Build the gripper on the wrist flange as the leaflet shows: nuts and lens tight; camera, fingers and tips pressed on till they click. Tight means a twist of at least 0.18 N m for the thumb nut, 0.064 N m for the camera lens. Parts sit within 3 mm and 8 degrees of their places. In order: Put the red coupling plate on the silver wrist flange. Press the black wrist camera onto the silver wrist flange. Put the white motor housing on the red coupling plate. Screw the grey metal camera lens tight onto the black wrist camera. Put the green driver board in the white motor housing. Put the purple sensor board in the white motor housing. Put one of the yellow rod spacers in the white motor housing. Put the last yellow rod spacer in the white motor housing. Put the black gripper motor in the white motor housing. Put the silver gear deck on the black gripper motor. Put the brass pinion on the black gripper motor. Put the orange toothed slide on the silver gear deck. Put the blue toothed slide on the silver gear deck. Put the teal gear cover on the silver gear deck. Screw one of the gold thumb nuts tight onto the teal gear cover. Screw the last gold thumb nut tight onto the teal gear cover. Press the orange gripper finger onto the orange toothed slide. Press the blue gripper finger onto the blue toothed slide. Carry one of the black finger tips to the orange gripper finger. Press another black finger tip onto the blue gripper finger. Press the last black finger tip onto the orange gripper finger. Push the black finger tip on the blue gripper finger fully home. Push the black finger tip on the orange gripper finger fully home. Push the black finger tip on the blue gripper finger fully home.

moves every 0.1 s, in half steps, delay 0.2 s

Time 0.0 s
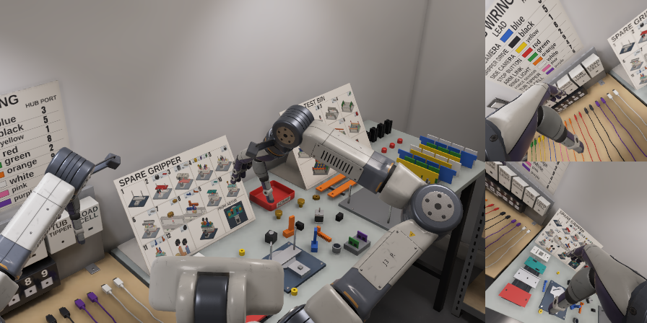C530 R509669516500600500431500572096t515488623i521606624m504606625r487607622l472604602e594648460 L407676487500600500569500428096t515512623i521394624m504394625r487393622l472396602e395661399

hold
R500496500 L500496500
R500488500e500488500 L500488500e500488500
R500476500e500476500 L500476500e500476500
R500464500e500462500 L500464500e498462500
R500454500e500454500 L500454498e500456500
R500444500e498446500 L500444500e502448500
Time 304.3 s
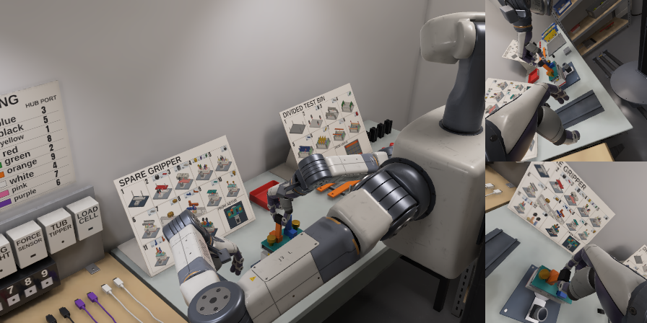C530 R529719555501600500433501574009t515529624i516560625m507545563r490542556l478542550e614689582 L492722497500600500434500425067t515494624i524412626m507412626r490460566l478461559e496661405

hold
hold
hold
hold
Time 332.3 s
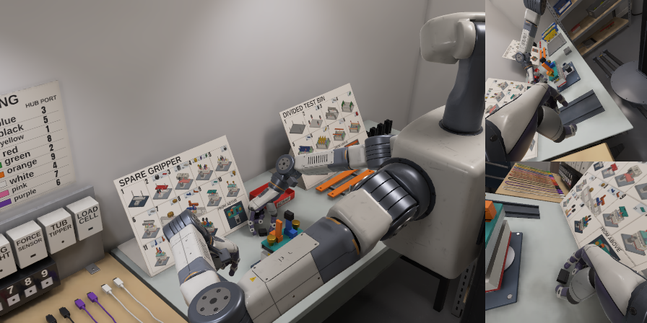C530 R519760595506594466402500482025t515519624i515574625m506544574r490540566l478540559e603681582 L492722497500600500434500425025t515481624i515426625m506456574r490460566l479461560e496661405

Rt500504500i500494500
Ri500494500
Rt500503500
R502504502500500500500t500503500i500493499
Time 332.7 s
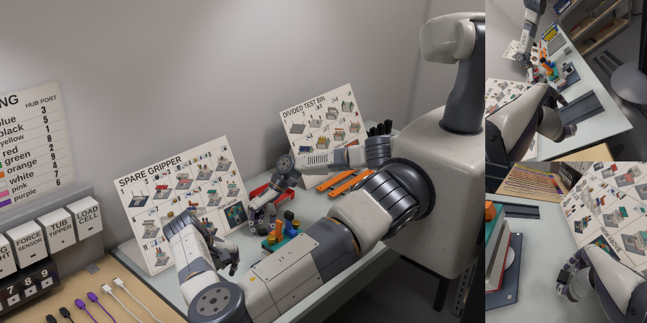C530 R519760595506594466402500482017t515524624i515569626m507544574r490540566l478540559e603681582 L492722497500600500434500425025t515481624i515426625m506456574r490460566l479461560e496661405

Rt500504500i500493499
Ri500494500
Ri501496499
Rt501510497i502489496m500500498r500500498l501500498
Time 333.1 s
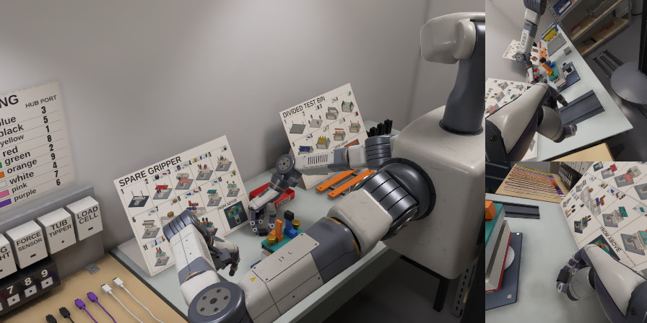C530 R519760595506594466402500482012t515527624i515564626m507544574r490540566l478540559e603681582 L492722497500600500434500425025t515481624i515426625m506456574r490460566l479461560e496661405

Rt501518494i503482493m500500497r500500497
R500496498t501520494i503482493l501500497
R500482498t501520494i503482494m500500497r500500497
R504468498500504500500t501516495i502485495m500500497r500500497l500500498e543492535
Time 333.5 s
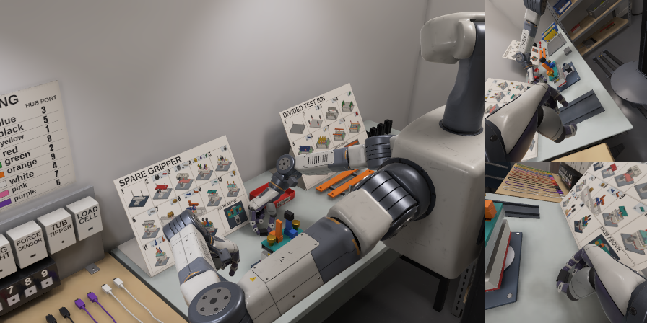C530 R519760595506594466402500482010t516528624i516562625m507544572r490540564l479540557e603681582 L492722498500600500434500425025t515481624i515426625m506456574r490460566l479461560e496661405

R514458498500514500500t501510498i501491498m500500497l500500498e572488552
R530468491500530500500t500508498i500492498m500500497r500500497l500501498
R549490484500546500500m500500497l500501498
R553512478500548500500t501509498i501490497m500500497r500500497l500501498
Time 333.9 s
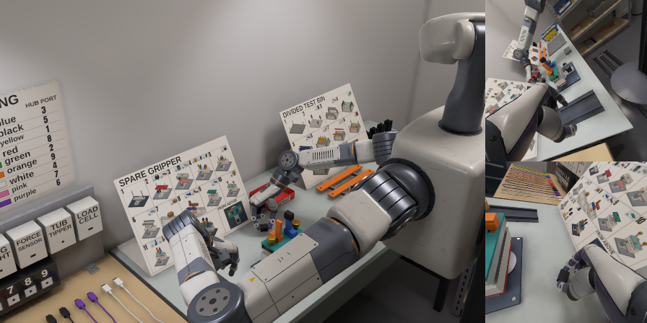C530 R521754595505594466401501488010t515528624i516563625m507544569r491540561l479540555e610680588 L492722498500600500434500425025t515481624i515426625m506456574r490460566l479461560e496661405

R541520481498540502500t501511497i502488496m500500497r499501498l500501498
R522518487498524502500t501513497i502486496m500500497l500501498
R508514494t502515496i503485495m500501498r500501499
Rt501509498i501491498m500501498r500501499
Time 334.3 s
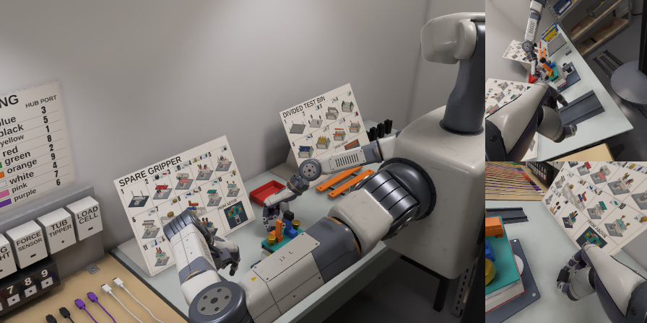C530 R529756592495594466401500516010t515528624i515563625m507544565r490540558l478541552e629680596 L492722498500600500434500425025t515481624i515426625m506456574r490460566l479461560e496661405

R500504498t501508498i501492498r500501499l500500499
hold
Rr500501499
hold
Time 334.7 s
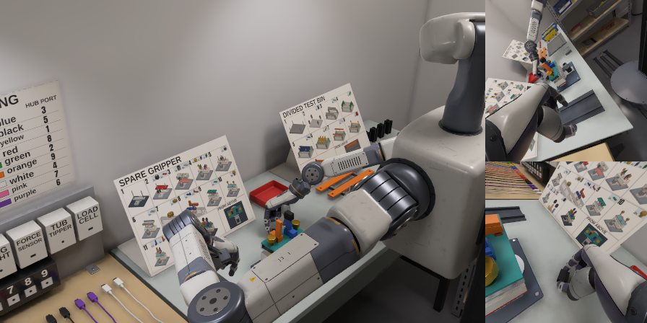C530 R529757591494594466402500518011t515528624i515563626m507545563r490542557l478542551e631680596 L492722498500600500434500425025t515481624i515426625m506456574r490460566l479461560e496661405

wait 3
R498506500
R498514500498500502500
R498516500
R500512500
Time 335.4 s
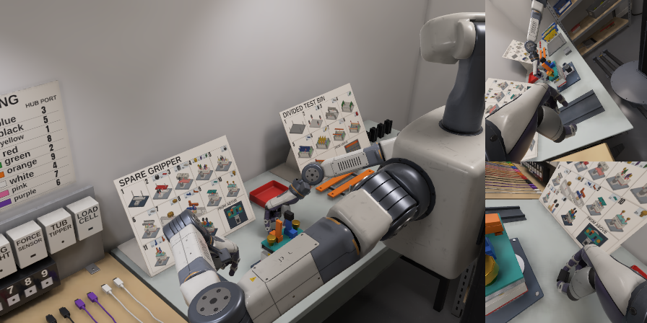C530 R529758591494594466402500518011t515528624i515563626m507545562r490542556l478542551e631680596 L492722498500600500434500425025t515481624i515426625m506456574r490460566l479461560e496661405

R498504500
hold
hold
hold
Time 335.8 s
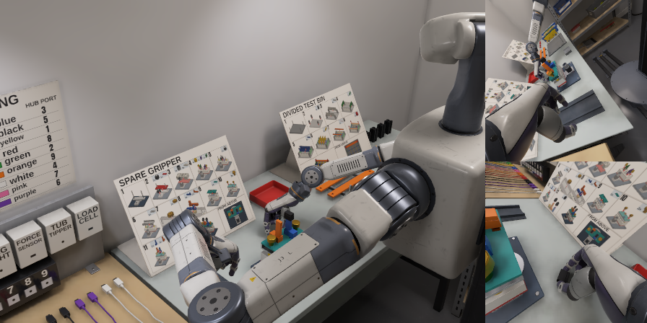C530 R529760591493594465402499518011t515528624i515563626m507545562r490542556l478542551e631682594 L492722498500600500434500425025t515481624i515426625m506456574r490460566l479461560e496661405

Rt500504499i501495499
R500498500t500501500i500499500
Rt500498500i500502500
R500494500t500496500i500504500
R500478500t500490500i500512499m500500502r500499502l500499501
R500458502m500497504r500497503l501497503
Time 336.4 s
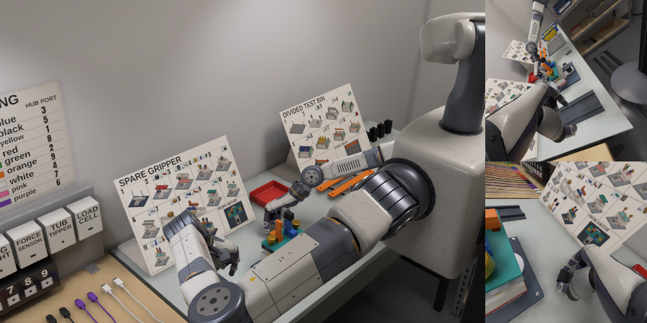C530 R529760591493594465402499518013t515527624i515564626m507545562r490542556l478542551e631682594 L492722498500600500434500425025t515481624i515426625m506456574r490460566l479461560e496661405

R500444502496500502500t500496500i500507500m500499508r500499506l501498505e513468522
R502444502488500502500i500501500m500498508r500499504e513478516
R502468506466500505500m499500506r500500503e506522486
R504496512444500506500m499501504r500500502l500501503e489558460
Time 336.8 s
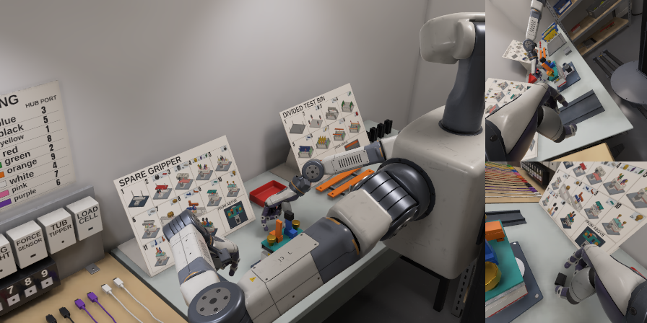C530 R529753591493593465402499518026t515518624i515575625m507543567r490540559l479539554e632679597 L492722498500600500434500425025t515481624i515426625m506456574r490460566l479461560e496661405

R504516510440500510500r500500502e472562451
R502514508452500510500r500500502l500500503
R502510502472500505500m500500501r500500502
R502508500488500502500r500500502
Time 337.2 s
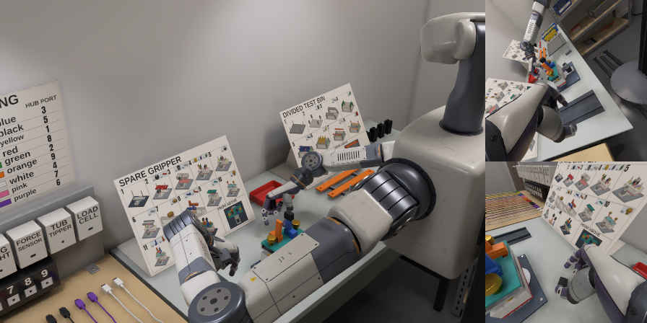C530 R529750592489579440402501518025t515519624i515575625m506543573r490540563l479540557e631685592 L492722498500600500434500425025t515481624i515426625m506456574r490460566l479461560e496661405

R500504498
hold
hold
hold
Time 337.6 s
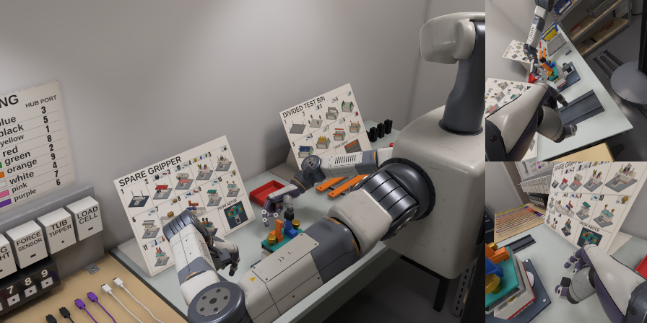C530 R530751591487571430402500518025t515519624i515575625m506543574r490540565l478539559e627688589 L492722497500600500434500425025t515481624i515426625m506456574r490460566l479461560e496661405

hold
R498514500
R498530500500498502500
R498544498
R498546500
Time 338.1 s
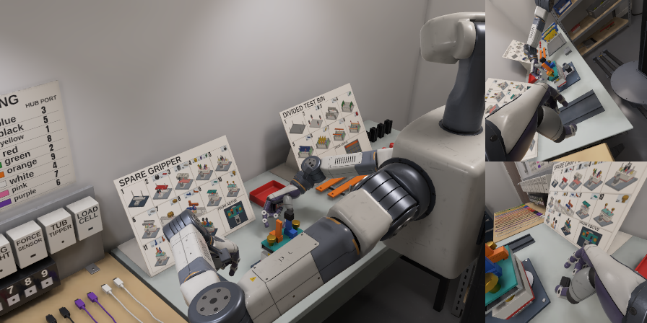C530 R529752592487571431402500518025t515519624i515575625m506543574r490540566l479539559e627688589 L492722498500600500434500425025t515481624i515426625m506456574r490460566l479461560e496661405

R500536498
R500522500
R500510500
hold
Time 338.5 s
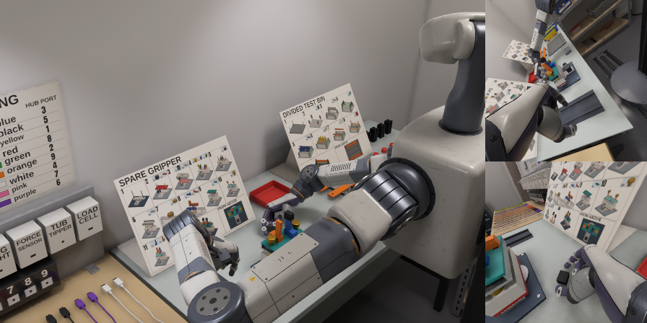C530 R529760591487570430401499517025t515519624i515575625m506543574r490540566l479539559e621691584 L492722498500600500434500425025t515481624i515426625m506456574r490460566l479461560e496661405

hold
Rt499505500i500495500
hold
hold
Rt499504500i500495500
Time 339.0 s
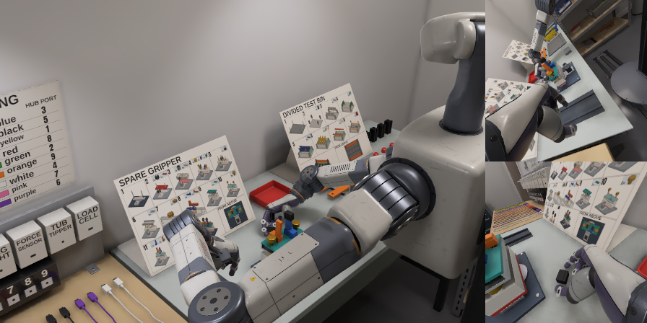C530 R529760592487570430401499517025t516519624i515574625m506543574r490540566l479539559e619691584 L492722498500600500434500425025t515481624i515426625m506456574r490460566l479461560e496661405

Rt499504500
Ri500495500
Rt499504500i500495500
Rt499505500i500495500
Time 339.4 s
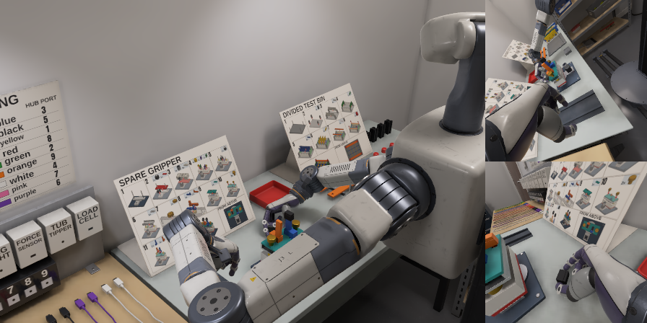C530 R529760591487571430401499517017t516524624i516569626m506543574r490540566l479539559e619691584 L492722497500600500434500425025t515481624i515426625m506456574r490460566l479461560e496661405

Ri500495500
Rt498501500i499498500
Rt499507498i501491498m500500499
Rt500515495i502484494m500500497r500500497l500500498
R502500500t501521493i503479492l501500497
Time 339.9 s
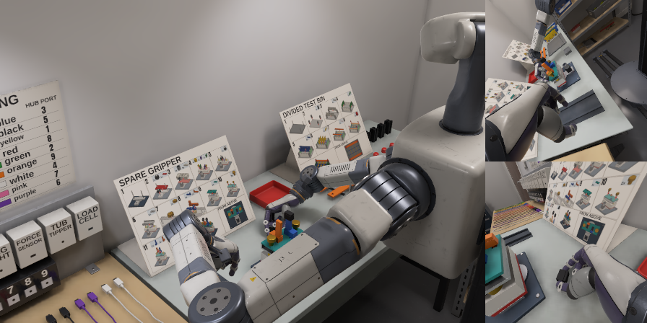C530 R529760591487571430402499517012t516527625i516565626m506543574r490540566l479539559e620691584 L492722497500600500434500425025t515481624i515426625m506456574r490460566l479461560e496661405

R502488500i503481493m500500497
R500472500502500498500t501518495i503484495m500500497r500500497l501501498
R500460502516496499500t500512497i502490497m500500497l500500498
R504460504534492497500t500509498i501492498m500500497r500500497l500500498
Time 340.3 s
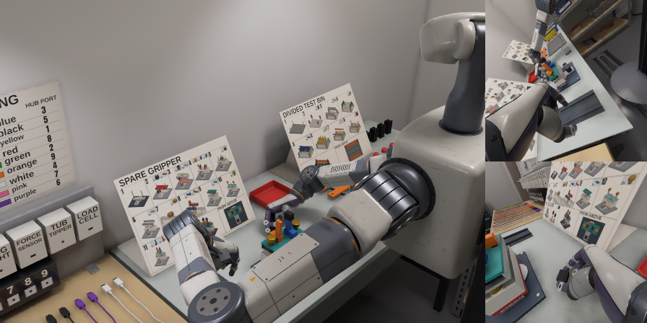C530 R529760591487571430402499517009t516529624i515562625m506544571r490540563l479540557e621691584 L492722498500600500434500425025t515481624i515426625m506456574r490460566l479461560e496661405

R510466502554488496500m500500497r500500497l500500498e558454554
R514474500568486494500m500500497l500501498
R514482500572484494500t501510498i501489497m500500497r500501498l500501498
R514486500572484494500m500500497l500501498
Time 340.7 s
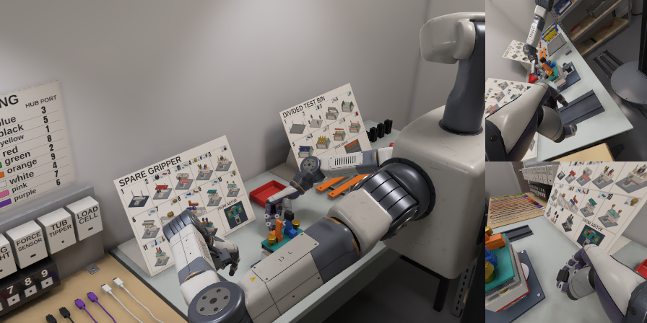C530 R530754592492583445401499513010t516528624i516563626m506544567r491540560l479540554e630686591 L492722498500600500434500425025t515481624i515426625m506456574r490460566l479461560e496661405

R512492498570484496500t501513497i501488496m500501498r499501498
R514498498570486498500t501515496i502486496m500501498r499501499
R514506500570486502500t502517495i503484495l500501499
R516512503572486504500t502519494i503482494r500502499
